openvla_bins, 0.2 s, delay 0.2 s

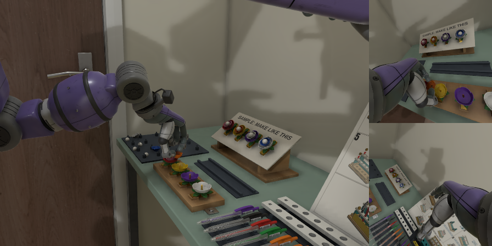R 193 -156 441, -1 96 27, 65 -20 73, 96, tips 15 -12 123, 21 106 124, 4 106 125, -13 107 122. L -19 80 785, 13 97 19, -48 23 -84, 11, tips 17 -27 106, 18 -62 107, 6 -43 71, -10 -40 63. Base. Camera 339, 1 -96 -27

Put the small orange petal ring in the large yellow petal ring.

128 128 128 128 128 128 255 128 128 128 128 128 128 128 128 128 128 128 128 128 130 127 128 128 128 27 128 128 128 128 128 128 128 128 128 128 128 128 128 128 128
